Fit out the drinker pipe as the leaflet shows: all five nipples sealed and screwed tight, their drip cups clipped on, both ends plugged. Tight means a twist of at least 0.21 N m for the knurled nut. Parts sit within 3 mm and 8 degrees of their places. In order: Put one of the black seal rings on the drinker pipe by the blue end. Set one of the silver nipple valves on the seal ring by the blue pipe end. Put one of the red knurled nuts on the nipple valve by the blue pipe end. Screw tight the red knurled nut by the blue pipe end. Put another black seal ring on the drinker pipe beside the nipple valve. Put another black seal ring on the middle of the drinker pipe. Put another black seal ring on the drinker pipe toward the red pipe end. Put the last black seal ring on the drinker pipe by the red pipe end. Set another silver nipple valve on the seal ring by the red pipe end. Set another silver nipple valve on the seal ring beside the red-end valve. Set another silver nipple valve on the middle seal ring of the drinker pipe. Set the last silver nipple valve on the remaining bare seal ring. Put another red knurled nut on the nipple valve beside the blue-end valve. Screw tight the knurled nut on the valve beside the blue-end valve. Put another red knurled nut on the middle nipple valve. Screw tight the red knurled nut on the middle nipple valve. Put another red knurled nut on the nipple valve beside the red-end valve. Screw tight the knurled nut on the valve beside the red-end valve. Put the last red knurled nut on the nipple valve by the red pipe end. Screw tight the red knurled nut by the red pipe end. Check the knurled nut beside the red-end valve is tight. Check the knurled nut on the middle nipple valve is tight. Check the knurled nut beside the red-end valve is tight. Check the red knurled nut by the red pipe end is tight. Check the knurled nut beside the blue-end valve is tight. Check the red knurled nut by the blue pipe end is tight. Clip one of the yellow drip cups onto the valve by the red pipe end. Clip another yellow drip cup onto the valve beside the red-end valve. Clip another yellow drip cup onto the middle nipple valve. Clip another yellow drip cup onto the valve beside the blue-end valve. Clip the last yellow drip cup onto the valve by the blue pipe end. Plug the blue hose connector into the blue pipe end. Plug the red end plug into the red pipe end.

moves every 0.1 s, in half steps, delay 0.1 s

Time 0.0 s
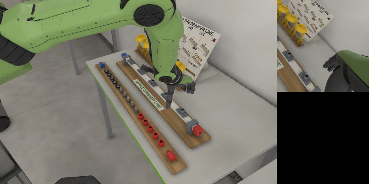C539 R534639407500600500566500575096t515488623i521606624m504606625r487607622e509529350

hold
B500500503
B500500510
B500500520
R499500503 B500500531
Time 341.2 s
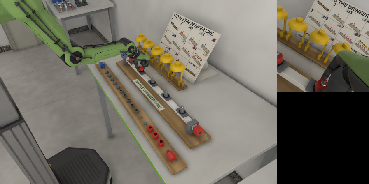C539 R497672511490598516585500553011t514528624i515564626m507545563r490543555e431605441

R499500496518526509500
R499500496519526509500
R499500496519526509500
R499500496521524506500
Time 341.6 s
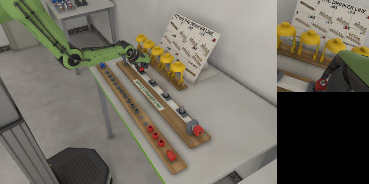C539 R497672511488594530593500537011t515528624i515564626m507545563r490543555e429606439

R499500498518522505500
R499500496518518505500
R499500498513512502500
R500498500507506502500
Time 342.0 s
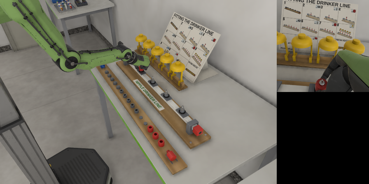C539 R497672511490589545598500522011t515528624i515564626m507545563r490543555e426608436

hold
R500498500500500500500
hold
Rt501507498i501493498
Rt499500500i500500501
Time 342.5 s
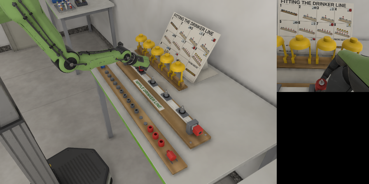C539 R497672511490588547598500519012t515528624i515564626m507545563r490543555e426608435

Rt500499500i500501500
Rt500498500i500503500
Rt501497500i500504499
Rt501496500i500505500m500499503r500499503
Rt501498500m500499506r500499505
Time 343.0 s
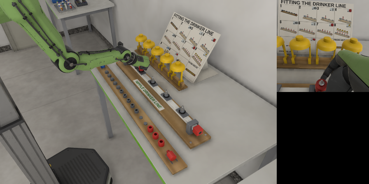C539 R497672511491588547598500519016t514525624i515568626m507545563r490543555e426608435

Rt500499500m499500506r500499506
R498500501496496499500m499500506r500499506
R499500503487488498500m500500502r500499505
R502498506482480495500m500500502r500499504
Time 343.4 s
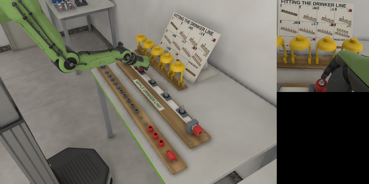C539 R496672511490588546598500520020t515523624i515571626m506544569r490542562e426608436

R502498506479476494500m500500502
R501498504479474492500
R499498504479472492500m500500502
R499498504481472491500m500500502
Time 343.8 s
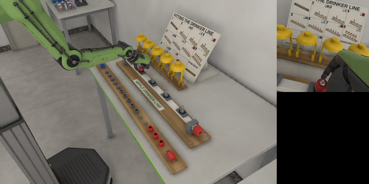C539 R497672511488594532594500535020t515523624i515571626m506543572r490541566e428606438

R497498505481472491500
R499500504482472491500
R499500504482472489500
R497500503484472488500
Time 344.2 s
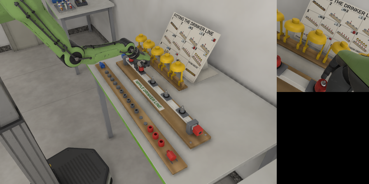C539 R497672512490598516585500553020t515523624i515571626m506543574r490541566e431605441

R497498503486472488500
R497498503486470488500
R499500503485470486500
R497500503487470485500
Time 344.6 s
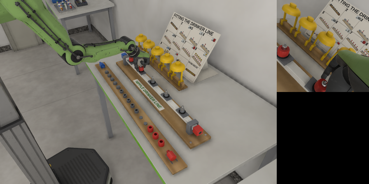C539 R496672511496600504572500569020t515523624i515571626m506543574r490541566e431604443

R496502501487472485500
R496500501489472485500
R496500501489472485500
R494500502490472482500
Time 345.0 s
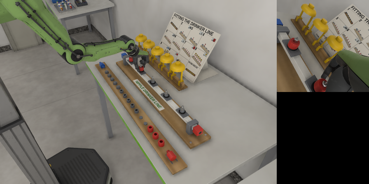C539 R497672511507600495556500583020t515523624i515571626m506543574r490541566e431604444

R496502501490472482500
R496502499492472480500
R496500499492474480500
R494500500493474477500
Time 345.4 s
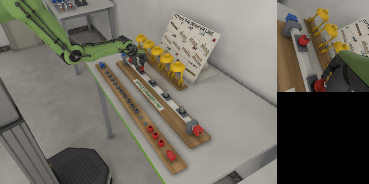C539 R496672511522597490539500592020t515523624i515571626m506543574r490541566e429604444

R496500499493474477500
R496502499493476477500
R496502501495480478500
R496502501497488484500
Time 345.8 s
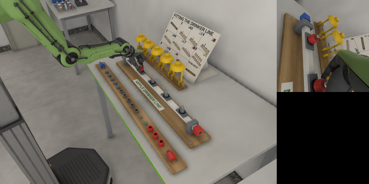C539 R496672511539592491521501598020t515523624i515571626m506543574r490541566e425606443

R498500501500494492500
hold
hold
hold
